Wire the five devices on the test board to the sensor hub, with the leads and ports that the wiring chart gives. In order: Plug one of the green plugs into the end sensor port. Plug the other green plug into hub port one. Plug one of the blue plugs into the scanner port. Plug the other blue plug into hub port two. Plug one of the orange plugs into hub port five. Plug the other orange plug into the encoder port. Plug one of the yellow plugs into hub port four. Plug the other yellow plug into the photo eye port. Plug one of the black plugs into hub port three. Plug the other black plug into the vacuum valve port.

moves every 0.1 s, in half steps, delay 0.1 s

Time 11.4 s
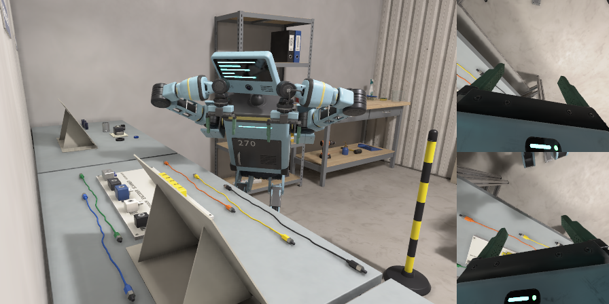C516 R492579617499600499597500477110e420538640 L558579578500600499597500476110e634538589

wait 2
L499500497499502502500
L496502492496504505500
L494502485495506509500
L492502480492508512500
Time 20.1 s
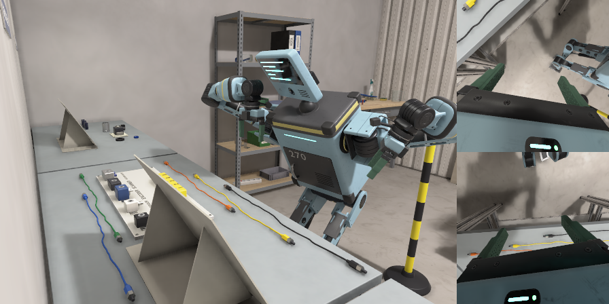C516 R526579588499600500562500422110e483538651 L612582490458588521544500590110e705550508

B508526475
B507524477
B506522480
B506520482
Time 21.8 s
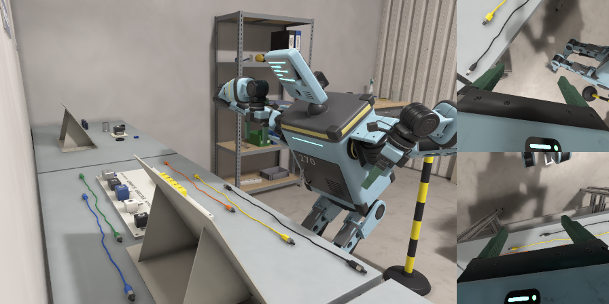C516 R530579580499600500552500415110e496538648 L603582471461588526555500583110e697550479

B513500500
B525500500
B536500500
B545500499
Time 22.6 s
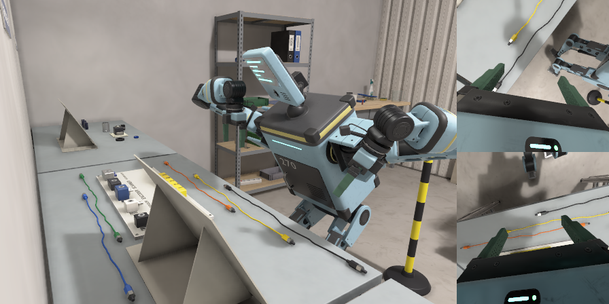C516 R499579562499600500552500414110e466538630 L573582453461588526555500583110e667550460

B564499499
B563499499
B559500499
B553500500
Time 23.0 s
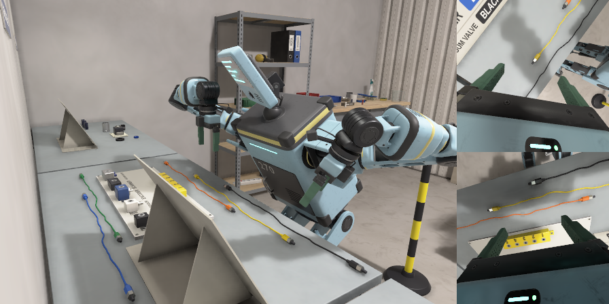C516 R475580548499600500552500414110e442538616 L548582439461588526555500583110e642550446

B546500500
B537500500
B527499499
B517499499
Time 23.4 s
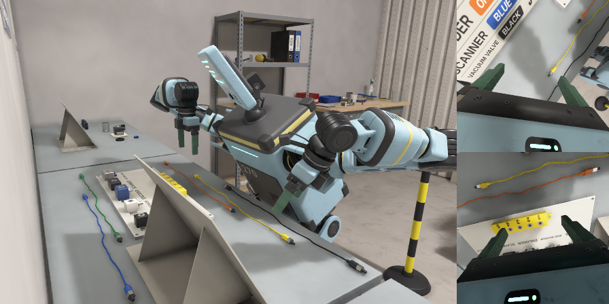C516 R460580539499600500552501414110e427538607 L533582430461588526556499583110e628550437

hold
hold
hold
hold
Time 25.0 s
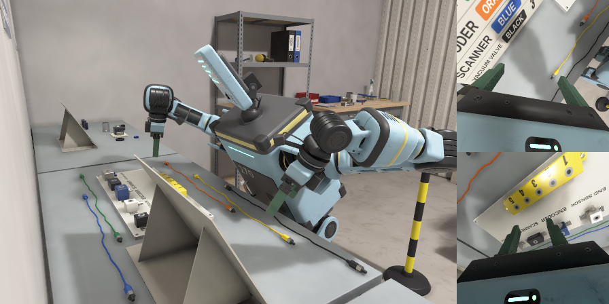C516 R424587552484598507512509401051e426547623 L532582429461588526556500583110e626550436

R388524542502538518500e505516527
R388522542503536516491
R388522542503536516500
R388522542504536518500
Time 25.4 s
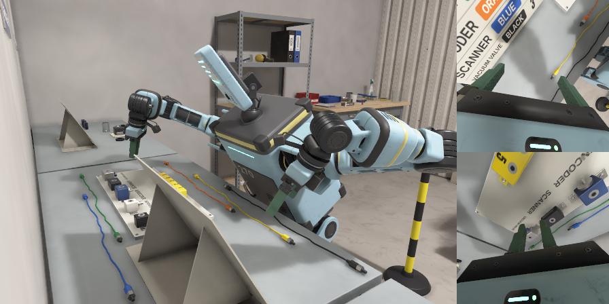C516 R399592562476596515483511402028e426552628 L532582429461588526556500583110e626550436

R391522541504536518500
R389522540503538516500
R389524540503538516500e491506482
R389522540502536518500e489504475
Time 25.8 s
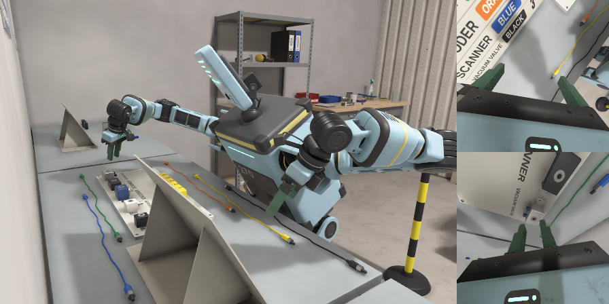C516 R375597572471592526454511412028e425554626 L532582429461588526556500583110e626550436

R390522538504536518500e486510466
R391524539505536516500e484512454
R391524539502536518500e483510445
R397528536502536518500
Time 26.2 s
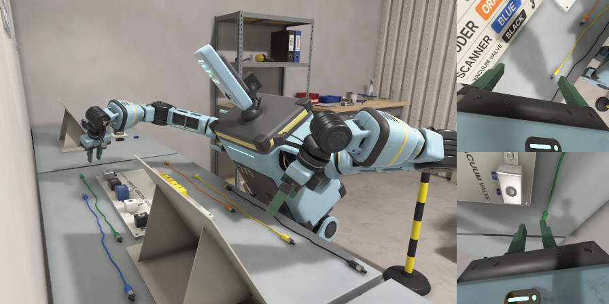C516 R351602581469588537431506428028e421557616 L532582429461588526556500583110e626550436

R418540529503530516500
R443552518502524511500
R470554509501516509500
R489548501500510506500
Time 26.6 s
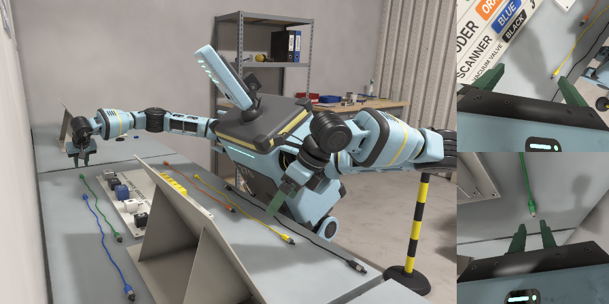C516 R338612586470584545418501443028e418563605 L532582429461588526556500583110e626550436

R497528497501504504500
hold
hold
hold
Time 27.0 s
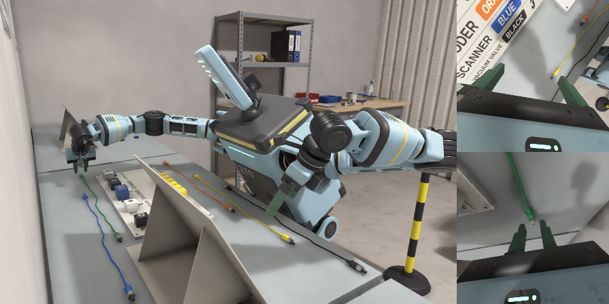C516 R338616586470584545417500444028e418565604 L532582429461588526556500583110e626550436

R501510503500502500497
R502520505
R501524504
R499522502
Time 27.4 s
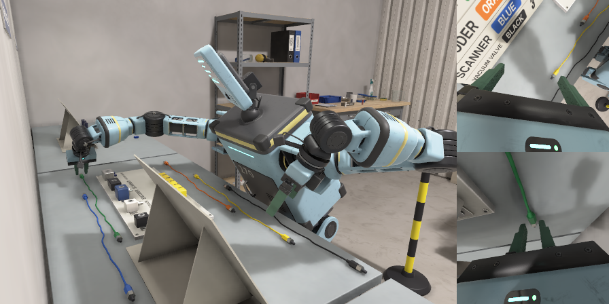C516 R338619587470584546416500445025e418566605 L532582429461588526556500583110e626550436

R502518501
R503514499
R500508500
hold
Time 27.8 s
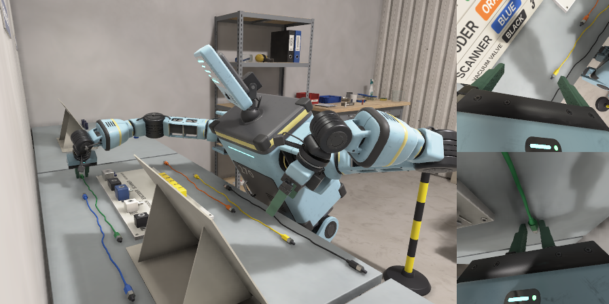C516 R338622587470584546416500445025e418567605 L532582429461588526556500583110e626550436

hold
R498502499498500499475
hold
R498502499500500500500
hold
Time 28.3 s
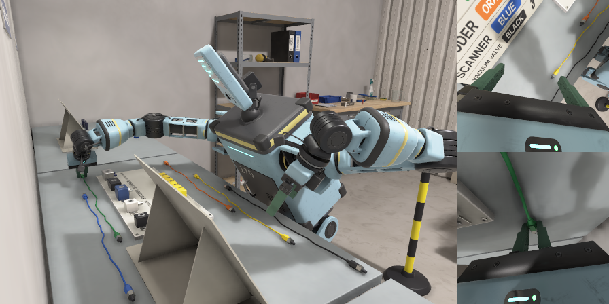C516 R338622587470584545416500445016e418568604 L532582429461588526556500583110e626550436

hold
hold
R503472497498500499500
R511444487495500496500
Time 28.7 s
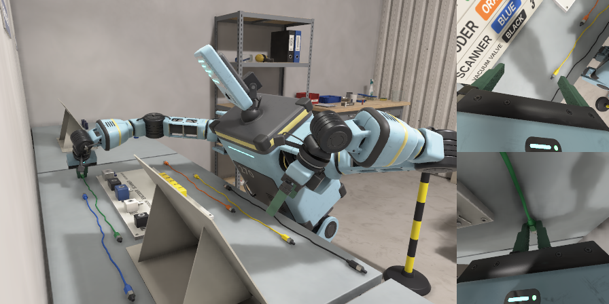C516 R338620586471584545416500445016e418566605 L532582429461588526556500583110e626550436

R536438457485498488500
R563450427474496478500
R579462411467494472500
R585470407464494469500
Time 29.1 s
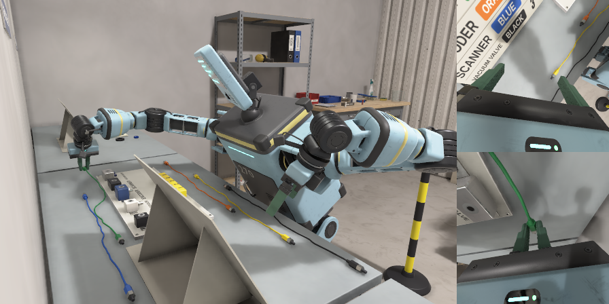C516 R350609572482594529418502443016e419561606 L532582429461588526556500583110e626550436

R586474405464494469500
R586472405464496469500
R586472403464496469500
R587472401462494468500e499502491
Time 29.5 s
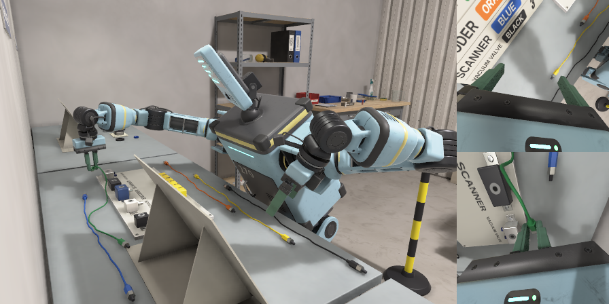C516 R369603551503600502421504439016e419560606 L532582429461588526556500583110e626550436

R586472403464494469500e501502492
R586472403464494469500
R587474401464494469500
R587474401462494468500
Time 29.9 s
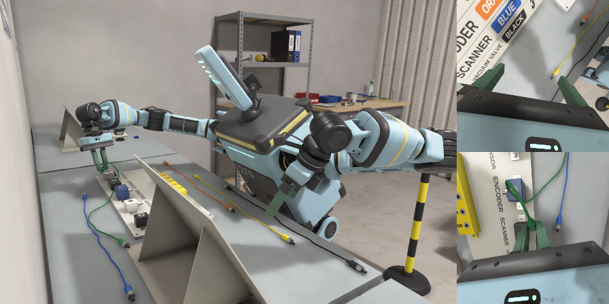C516 R388597530526594476425504434016e418562603 L532582429461588526556500583110e626550436

R586474403462496468500
R586472405462496468500
R584472404462494468500e498530476
R581478407464494469500e498532474
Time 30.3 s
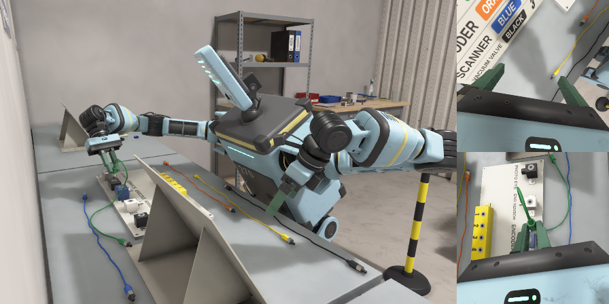C516 R406591509547575454429502430016e417568599 L532582429461588526556500583110e626550436

R567500423467496472500
R549526445474498476500
R525538471482500483500
R508544490490500492500
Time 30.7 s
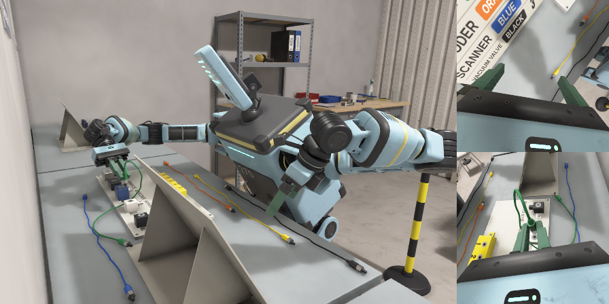C516 R417594496560557443431500428016e417578596 L532582429461588526556500583110e626550436

R500528500495500496500
R500510500
hold
hold
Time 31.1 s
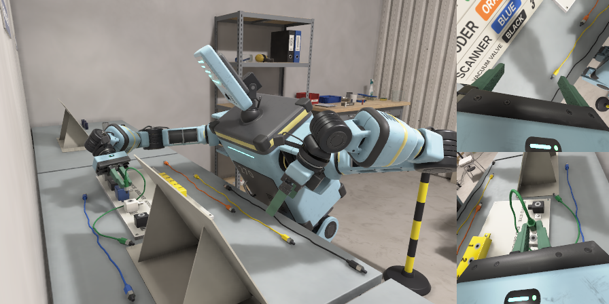C516 R417598496561554442431500428016e418581596 L532582429461588526556500583110e626550436

hold
R502510505
R506520508
R508524509
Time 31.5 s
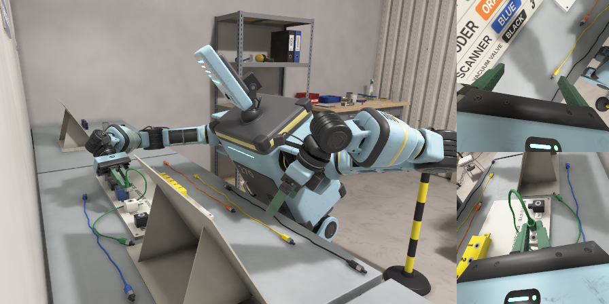C516 R418600497561554442431500428016e418582598 L532582429461588526556500583110e626550436

R508524509
R504520506
R501516503
R500510500
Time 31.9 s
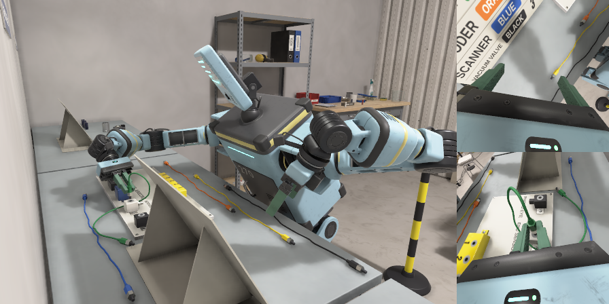C516 R419604498561554442431500428016e418585599 L532582429461588526556500583110e626550436

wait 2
R500500500
R500502500
R500506500
R500508500
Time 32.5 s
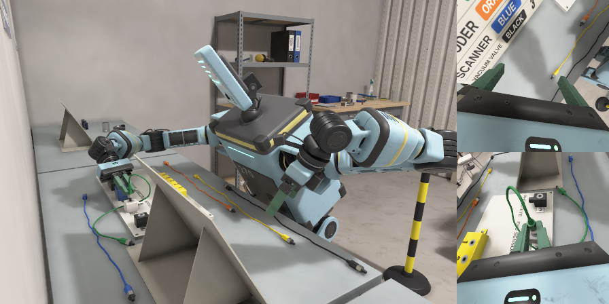C516 R419606498561554442431500428016e418585599 L532582429461588526556500583110e626550436

R500510500
R500510500
R497512501
R497514501
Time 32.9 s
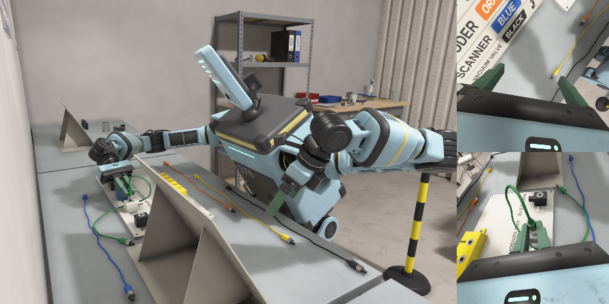C516 R419607498561554442431500428016e418586600 L532582429461588526556500583110e626550436

R497516501
R497516501
R498520499
R498522499
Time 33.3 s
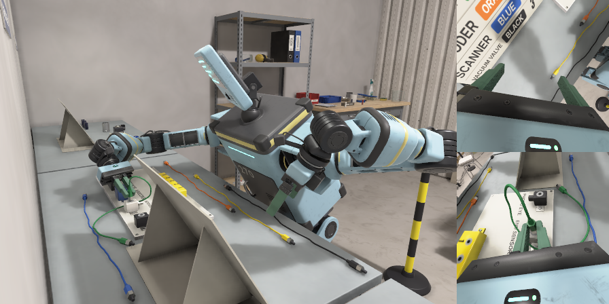C516 R419608498561553441431499428016e418587600 L532582430461588526556500583110e626550436

R498524499
R497520501
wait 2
R498512499
R498506499
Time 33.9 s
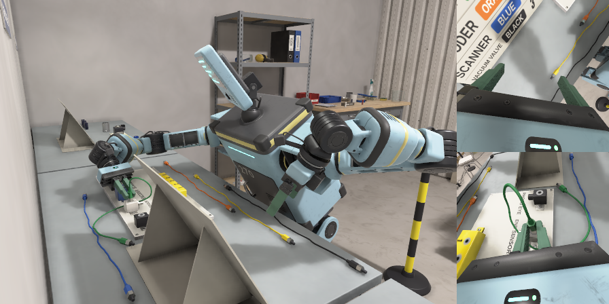C516 R419609498561553441431500428016e418587600 L532582430461588526556500583110e626550436

R498502499
R499496502
hold
hold
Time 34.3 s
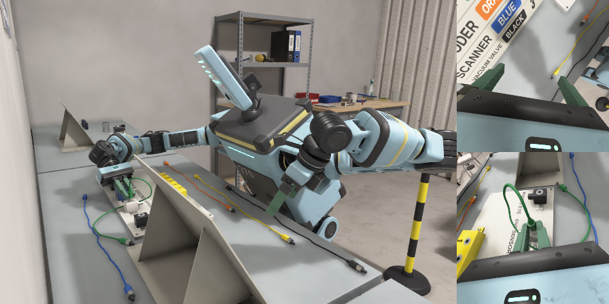C516 R419609498561554442431500428016e418587600 L532582429461588526556500583110e626550436

hold
R500500500
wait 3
R500500500500500500510
R500500500500500500508
hold
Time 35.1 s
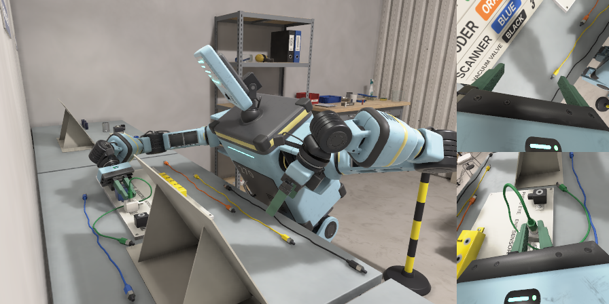C516 R419609498561554442431500428026e418587600 L532582429461588526556500583110e626550436

hold
R493492508
R474474525
R453456543
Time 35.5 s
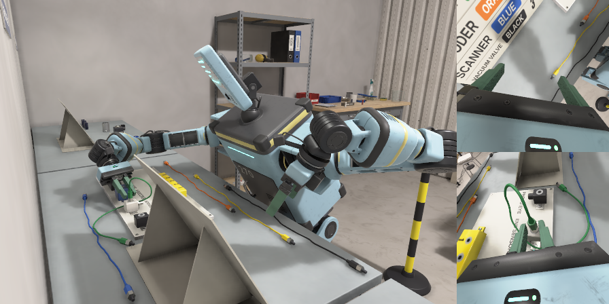C516 R417606501561554442431500428024e418586601 L532582429461588526556500583110e626550436

R439444560
R434436568501502498500
R442432569506508496500
R461432563514516490503
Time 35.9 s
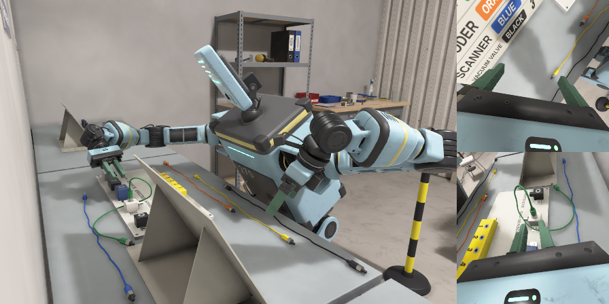C516 R403592515560554441429502430024e418579606 L532582429461588526556500583110e626550436

R498444544524524485500
R525460526529530483500
R538472511530534481500e509470548
R543478504531534479500
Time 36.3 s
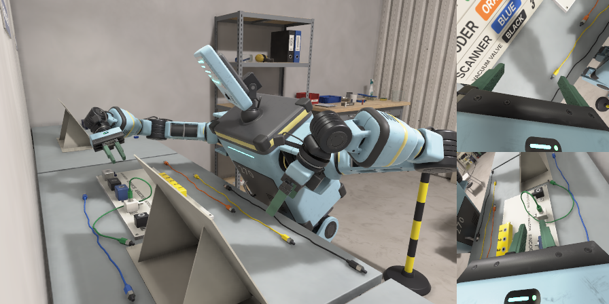C516 R407583522553559439417524450027e419572616 L532582429461588526556500583110e626550436

R541480497531534479500
R538484488530534481500
R536488481530534481500
R531492472528534480500
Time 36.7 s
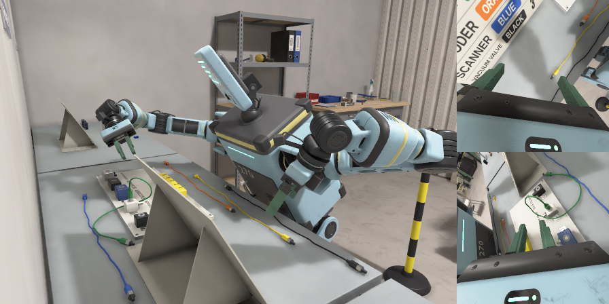C516 R415579519547565440413545481027e420567619 L532582429461588526556500583110e626551436

R527496465528534480500
R521498457530534481500
R514498454531534479500
R506500453530534481500
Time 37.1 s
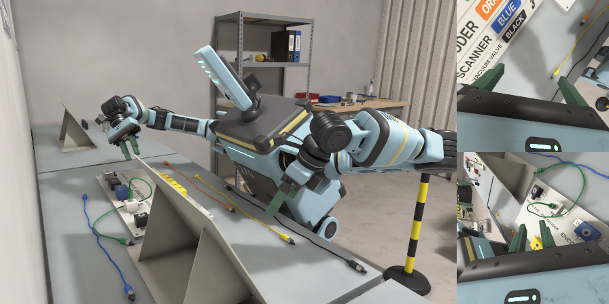C516 R420578510542571444421559515027e419561612 L532582429461588526556500583110e626551436

R497500454530534481500
R488500454530534481500
R482500454530534481500
R480502453528534480500
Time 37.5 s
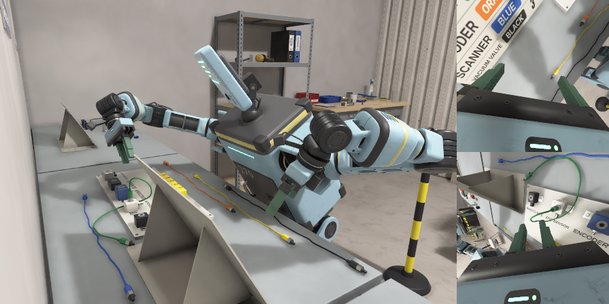C516 R418578500539578450438562548027e419555598 L532582429461588526556500583110e626551436

R478500454527532482500
R478500461524530485500
R482500466521524488500
R487500476514518490500
